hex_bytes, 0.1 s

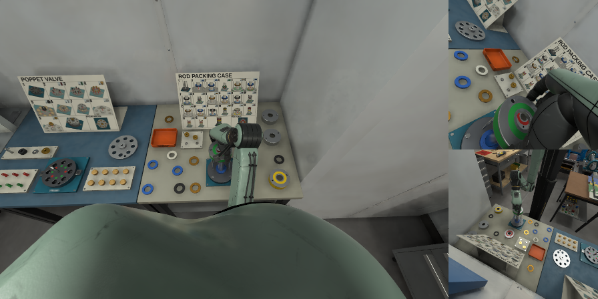R -16 671 418, 0 100 0, -53 0 85, 60, tips 20 3 149, 19 111 150, 8 54 76, -13 52 67. Base. Head 34 58. Camera 880, 0 85 53, 100 0 0

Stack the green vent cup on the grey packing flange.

8018028138068147F29D0800800800800800800800800800800800800800800800800800
